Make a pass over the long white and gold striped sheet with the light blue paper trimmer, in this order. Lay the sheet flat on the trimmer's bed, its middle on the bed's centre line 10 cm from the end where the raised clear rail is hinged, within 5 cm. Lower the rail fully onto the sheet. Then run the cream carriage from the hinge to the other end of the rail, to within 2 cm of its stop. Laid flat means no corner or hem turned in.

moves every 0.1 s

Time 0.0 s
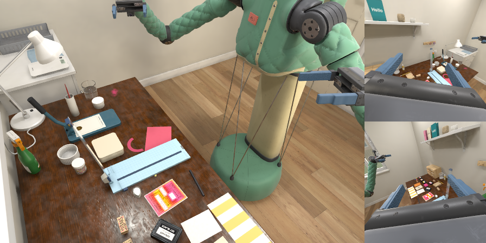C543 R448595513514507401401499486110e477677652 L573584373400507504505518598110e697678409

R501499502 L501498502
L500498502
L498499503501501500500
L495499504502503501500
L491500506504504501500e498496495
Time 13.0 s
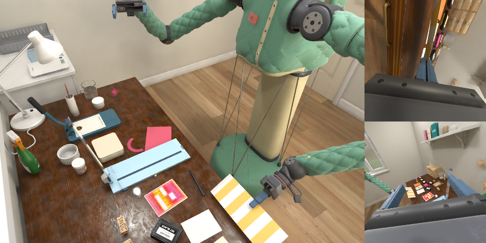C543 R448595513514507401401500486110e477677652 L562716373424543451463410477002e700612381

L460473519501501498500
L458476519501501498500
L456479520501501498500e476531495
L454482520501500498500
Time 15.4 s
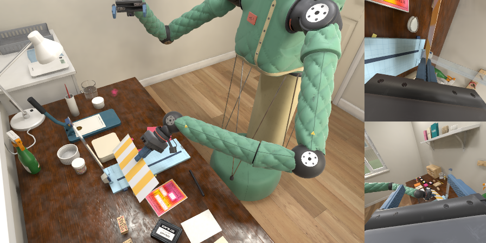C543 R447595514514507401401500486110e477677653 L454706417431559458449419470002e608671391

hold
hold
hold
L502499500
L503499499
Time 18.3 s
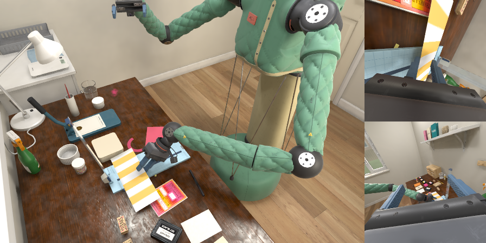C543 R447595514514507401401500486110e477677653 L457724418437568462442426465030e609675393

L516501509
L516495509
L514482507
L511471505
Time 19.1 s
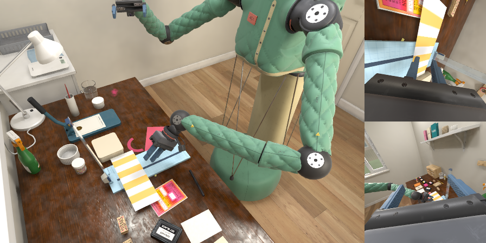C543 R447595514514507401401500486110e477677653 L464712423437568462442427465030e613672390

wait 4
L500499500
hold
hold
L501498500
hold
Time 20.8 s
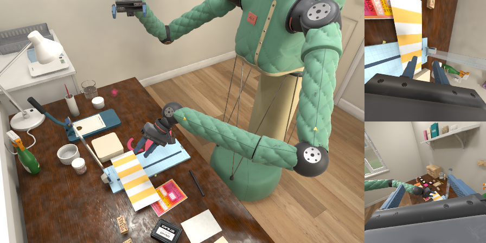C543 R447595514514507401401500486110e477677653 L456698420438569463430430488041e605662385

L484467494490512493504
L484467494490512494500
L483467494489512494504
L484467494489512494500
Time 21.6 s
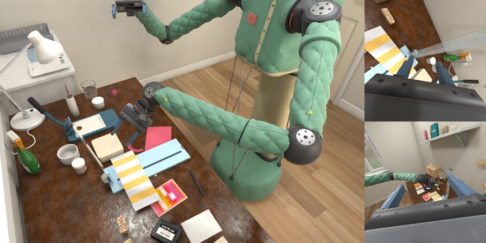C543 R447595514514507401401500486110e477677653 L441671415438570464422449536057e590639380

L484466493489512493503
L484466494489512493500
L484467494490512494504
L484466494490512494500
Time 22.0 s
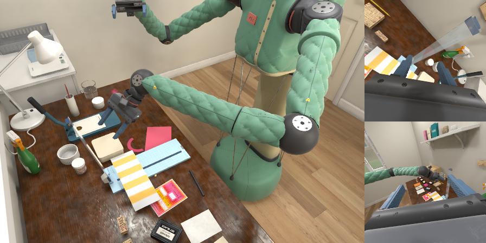C543 R447595514514507401401500486110e477677653 L433657412438570464426464557064e583626379

L484468494490512494504
L484467494489512494500
L484466493489512494504
L484467494490512493500
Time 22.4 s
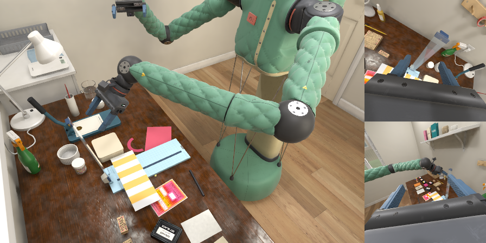C543 R447595514514507401401500486110e477677653 L425644409439571464436482574072e577615380

L485468494490512494500
L487471495491510495500
L489475495492509496503
L493483497495506497500
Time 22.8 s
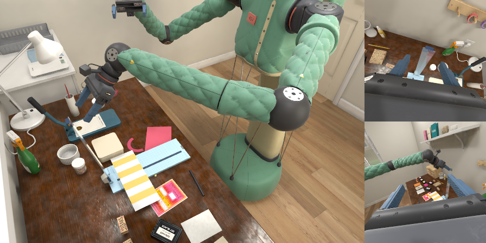C543 R447595514514507401401500486110e477677653 L419632407439571464447497585075e572605382

L497489497497504498500
L499494498
hold
L502498500500500500500
hold
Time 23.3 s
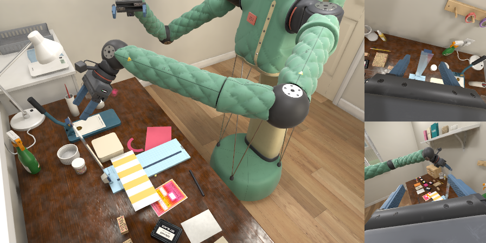C543 R447595514514507401401500486110e477677653 L418631407439571464449499586075e571603382

L501499500500500500496
L498502499
L495506497499500500491
L490512495
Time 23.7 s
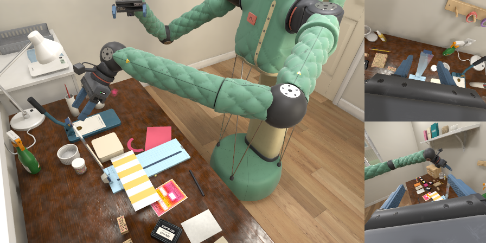C543 R447595514514507401401500486110e477677653 L416633406440571464449500586062e569604383

L486515493499499500493
L487514494
L490512494500500501497
L494508496
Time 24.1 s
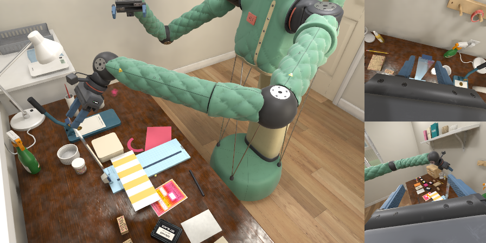C543 R447595514514507401401500486110e477677653 L410640403440571463448500585052e565607386

L498503498
L500500499
L501499499
hold
L502498499500500500485
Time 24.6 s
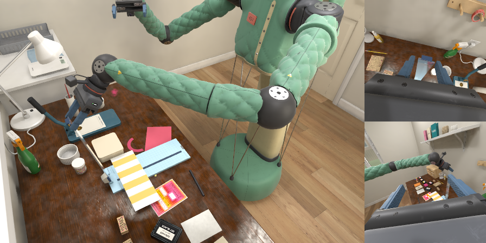C543 R447595514514507401401500486110e477677653 L410640403439571463448500586052e565608386

hold
hold
hold
L501498500500500500495
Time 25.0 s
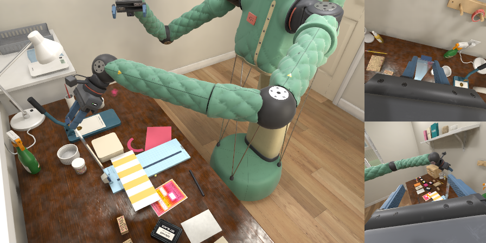C543 R447595514514507401401500486110e477677653 L410640403440571463448501586040e565608386

hold
hold
L502498499
hold
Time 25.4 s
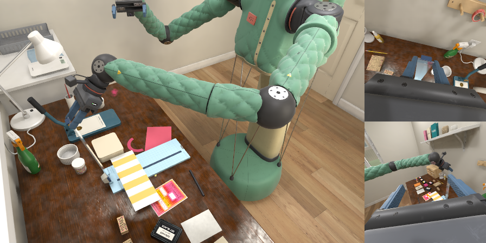C543 R447595514514507401401500486110e477677653 L410641403440571463448501585040e565607386

hold
hold
L504498502e496501503
L507497503e499499501
L513497506
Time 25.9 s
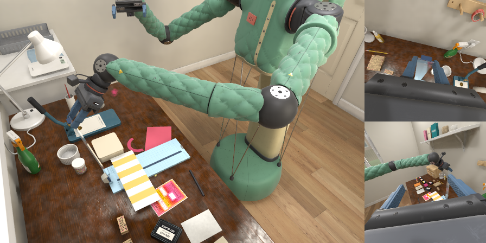C543 R447595514514507401401500486110e477677653 L411640404439570463448500585040e565607385

L518496510501500499500
L525497513
L530497516501501499500
L536499520501501498500
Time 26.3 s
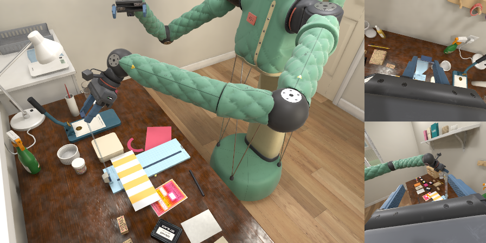C543 R447595514514507401401500486110e477677653 L422639410440571463448500585040e571607382

L540501522
L542504523501500498500
L542507524502500498500
L542510524502500497500
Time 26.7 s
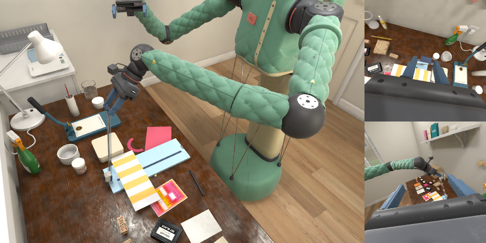C543 R447595514514507401401500486110e477677653 L439641421441572465448500586040e580608378

L543513524
L541515523501500498500e513507495
L541518523501500497500e513507495
L539521522502500497500
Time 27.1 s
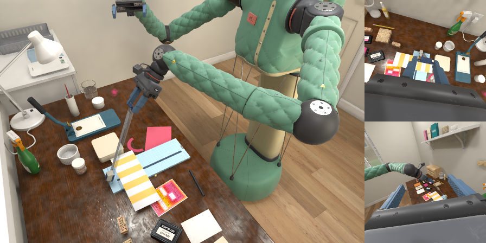C543 R447595514514507401401500486110e477677653 L456648431442574465448500586040e588610374

L538523522
L538526522501500498500
L536528520501500498500
L534531519502500498500
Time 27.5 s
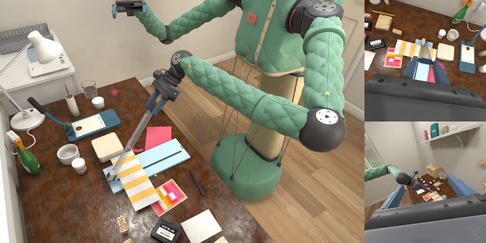C543 R447595514514507401401500486110e477677653 L472660440444576466448500586040e594616373

L532532518501500498500
L530535517501500497500
L529537517
L527539516501500498500
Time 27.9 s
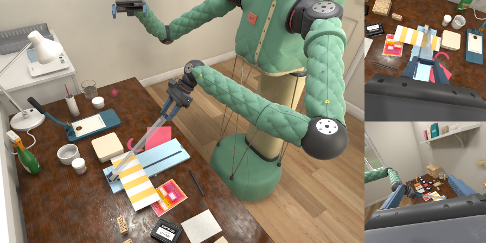C543 R447595514514507401401500486110e477677653 L485675448446577467448500586040e599624373

L525540514501500498500
L522541513501500498500e505520503
L522545512501500498500
L519544510501500498500
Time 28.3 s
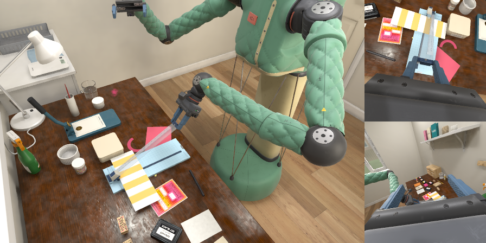C543 R447595514514507401401500486110e477677653 L494693453447579468448500586040e602634374

L516545509
L514544507501500498500
L512543506501500498500
L509539505
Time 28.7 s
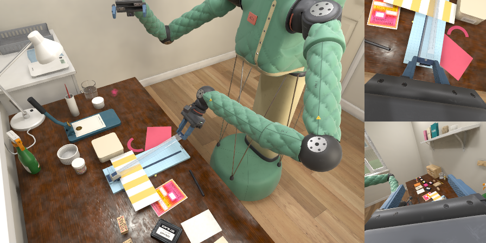C543 R447595514514507401401500486110e477677652 L499712457449580469448500586040e605644377

L508534504501500499500
L506528502501500498500
L505524502
L504519501
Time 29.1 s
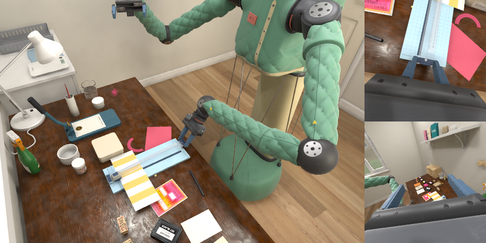C543 R447595514514507401401500486110e477677653 L500725458450581470448500586040e606650380

L503514501501500499500
L503510500
L502506500
L502503500e495499501
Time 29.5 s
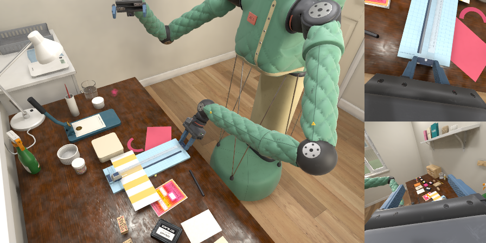C543 R447595514514507401401500486110e477677653 L501729458450581470448500586040e606653380

L502501501
hold
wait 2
L501498500500500499508
hold
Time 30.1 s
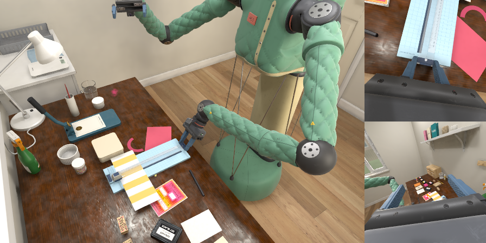C543 R447595514514507401401500486110e477677653 L501730458451582470448500586040e606652380

L501497500500500500515
L501496500500500500506
L500493499
L497488498
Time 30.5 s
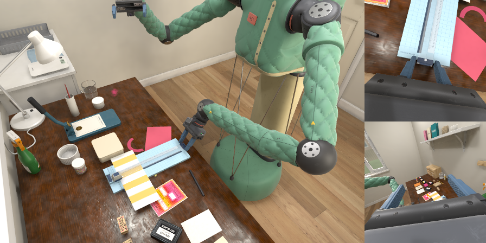C543 R447595514514507401401500486110e477677653 L501729458451582470448500586046e606652380

L491481494500500500510
L482476488
L472477482
L464481477
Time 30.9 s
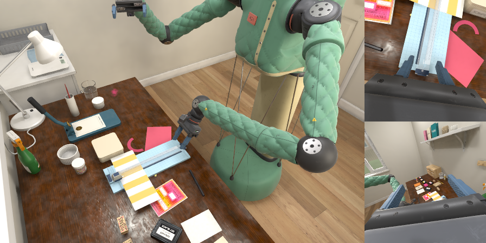C543 R447595514514507401401500486110e477677652 L493720453451582470448500586056e603646379

L459486473500500501500
L456491471
L456495470499500501500
L457497470499500501500
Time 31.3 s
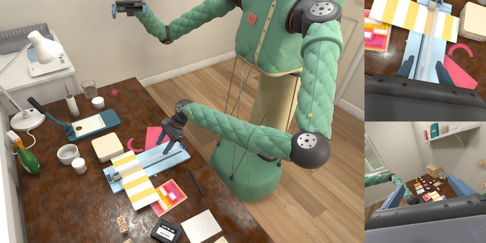C543 R447595514514507401401500486110e477677652 L474717441450581470448500586056e596642379

L457496470499500502500e478493506
L457495470
L456496470
L457497471500500501500
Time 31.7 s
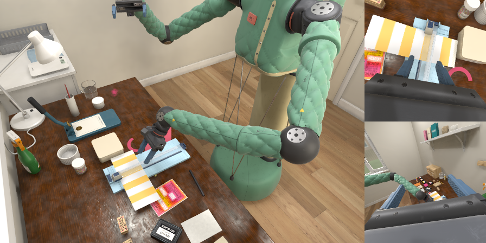C543 R447595514514507401401500486110e477677653 L455716427449581469448500586056e587639381

L458496471499500502500
L460496472
L467497477
L478497484
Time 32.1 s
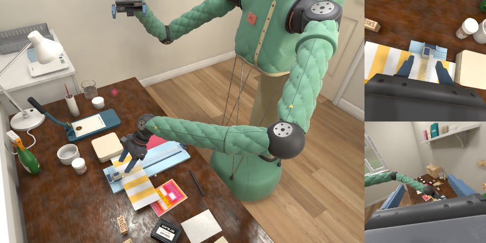C543 R447595514514507401401500486110e477677653 L437715416449580469448500586056e579637385

L488497491
hold
hold
L501499500
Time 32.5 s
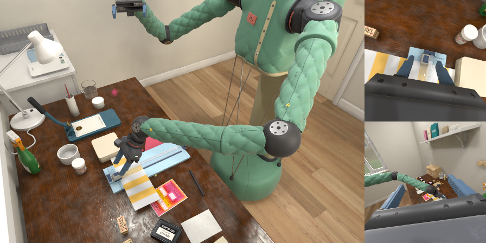C543 R447595514514507401401500486110e477677653 L434715413448580468448500586056e577637386

L501499500
L500501500500500501503
L498505499
L495511498500500501489
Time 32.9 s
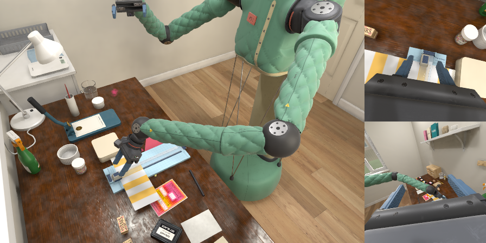C543 R447595514514507401401500486110e477677653 L433716413448579468448500586059e576638386

L492516496
L492517496499500501483
L494515497
L497511497
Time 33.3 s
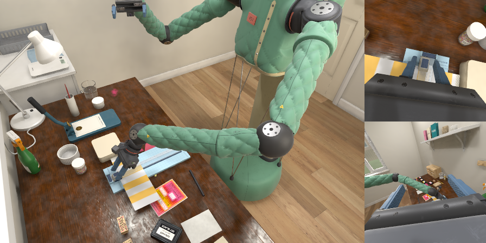C543 R447595514514507401401500486110e477677653 L430724412447578468448500586042e573642389

L498507498
hold
L501500500
L501499499500500500478
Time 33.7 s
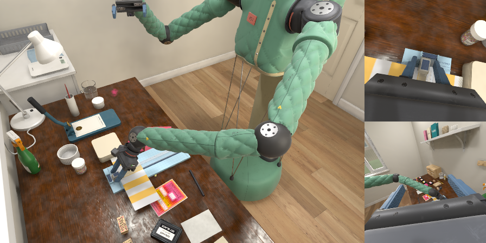C543 R447595514514507401401500486110e477677653 L429726411447578468448500586042e573643390

hold
L501498500
hold
hold
hold
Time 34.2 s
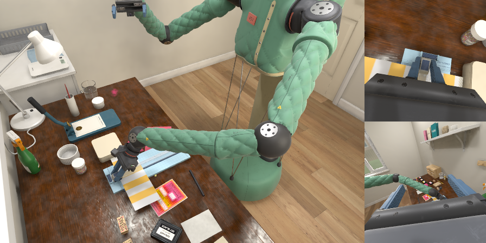C543 R447595514514507401401500486110e477677653 L429726411447578468448500586026e573643390

hold
L502498500500500500490
L502497500
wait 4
L501499500
L501501500
L502503501
L503506501
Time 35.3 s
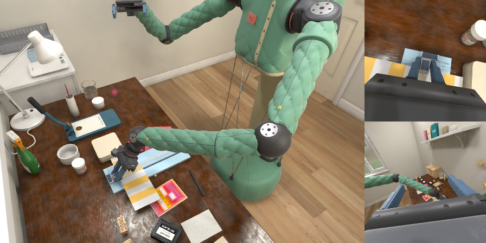C543 R448595514514507401401499486110e477677653 L429726411447578468448500586026e573643390

L507507503
L513507507
L520507511
L526506515
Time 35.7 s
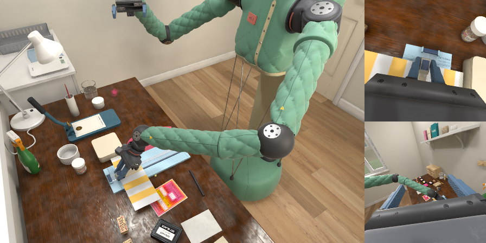C543 R447595514514507401401500486110e477677653 L433726414446577467448500585026e576644389

L531506518
L534506520
L534505520
L534505520
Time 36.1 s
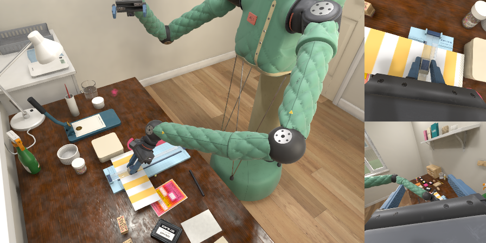C543 R448595514514507401401500486110e477677653 L446726421446577467448500585026e583645386

L534505520
L535505521
L535505521
L534505520
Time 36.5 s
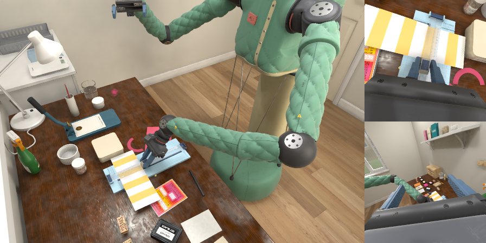C543 R447595514514507401401500486110e477677653 L459726429446577466447501585026e591647383

L534505520
L534505520
L534505520
L533505520
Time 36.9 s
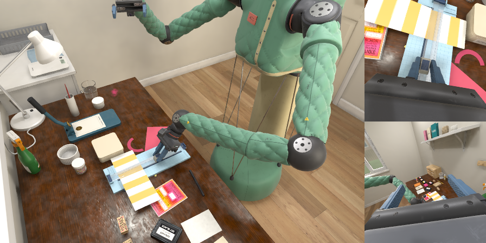C543 R447595514514507401401500486110e477677653 L473726438446577466447501585026e598649381

L533505520
L532505519
L528505517
L525504515
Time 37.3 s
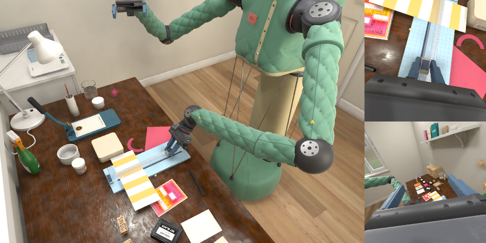C543 R448595514514507401401500486110e477677653 L485726445447577466447501585026e604651381

L521504513
L516505510
L513504508
L510505506
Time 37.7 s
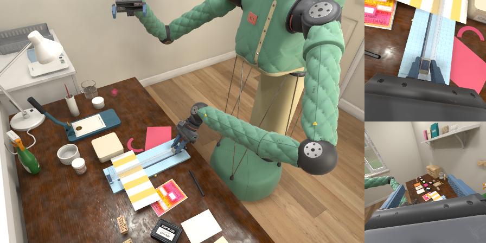C543 R447595514514507401401500486110e477677652 L492726449447578466447501585026e607653380

L506505504
hold
hold
hold
L501499500500500500509
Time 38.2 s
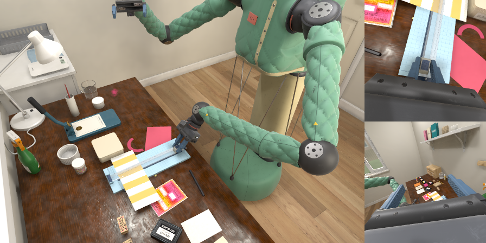C543 R447595514514507401401500486110e477677652 L493726450447578467448501585026e607653380

hold
L501500500500500500514
L502502502501501500511
L503499502502501500511
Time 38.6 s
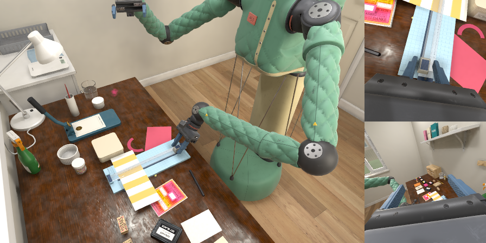C543 R447595514514507401401500486110e477677653 L493727450447578467448500585040e607653380

L502492500
L503482500500500500526
L505472502
L508463504500500500519
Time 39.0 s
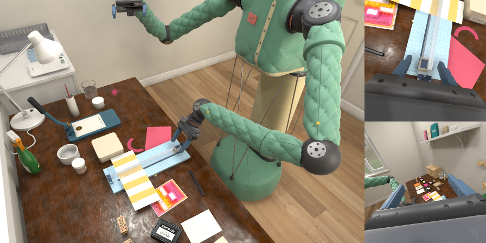C543 R447595514514507401401500486110e477677653 L494720451447578468448500586067e608650379

L512457506
L515456507500500500518
L515458507
L512466506500500500506
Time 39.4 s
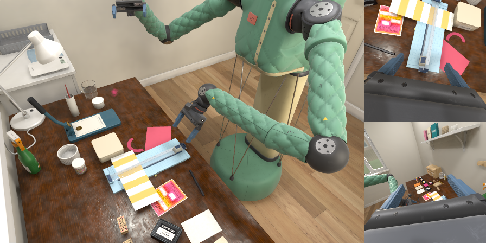C543 R448595514514507401401500486110e477677653 L499702453447578468448500586104e609643376

L508476505
L505486503
hold
hold
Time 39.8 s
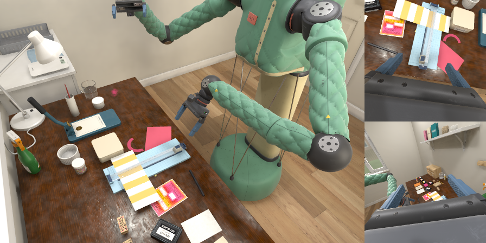C543 R447595514514507401401500486110e477677652 L501695455447578468448500586110e609641375

hold
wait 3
L501500500
hold
hold
